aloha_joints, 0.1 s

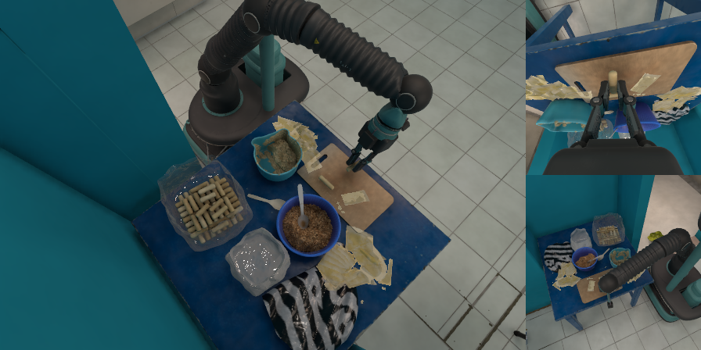R joints -100 31 67 -20 87 111, 29 622 56, 35 -2 -94, 14 99 3, 13. Torso joints 95. Camera 422 738 764, -24 -33 -91, -76 65 -4
[-1.747, 0.543, 1.171, -0.344, 1.513, 1.930, 0.14, 0.095]

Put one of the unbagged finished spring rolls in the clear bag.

[-1.747, 0.544, 1.164, -0.345, 1.520, 1.928, 0.13, 0.094]
